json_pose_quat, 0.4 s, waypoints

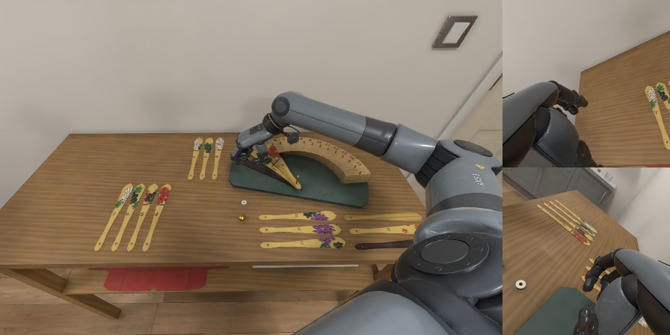R 570 -233 83, -1 9 -100, 41 91 8, 11, tips 17 27 107, 26 65 109, 6 44 75, -13 40 66. L 516 319 295, 0 0 -100, -100 0 0, 96, tips 17 13 122, 29 -106 123, 6 -107 125, -18 -107 121. Base. Head -25 46. Camera 123 -34 568, 63 -29 -72, -42 -91 0
{"right": {"position": [0.570, -0.233, 0.083], "rotation": [0.013, -0.208, -0.977, -0.042], "gripper": 0.011, "thumb": [0.017, 0.027, 0.107], "index": [0.026, 0.065, 0.109], "middle": [0.006, 0.044, 0.075], "ring": [-0.013, 0.040, 0.066]}, "left": {"position": [0.516, 0.319, 0.295], "rotation": [0.002, 0.706, -0.708, 0.001], "gripper": 0.096, "thumb": [0.017, 0.013, 0.122], "index": [0.029, -0.106, 0.123], "middle": [0.006, -0.107, 0.125], "ring": [-0.018, -0.107, 0.121]}, "base": [0.000, 0.000, 0.000], "head": [-0.438, 0.802]}

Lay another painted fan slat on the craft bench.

{"right": {"position": [0.570, -0.358, 0.069], "rotation": [0.006, -0.154, -0.986, -0.059], "thumb": [0.017, 0.027, 0.108], "index": [0.025, 0.064, 0.109]}, "left": {"position": [0.516, 0.320, 0.295]}}
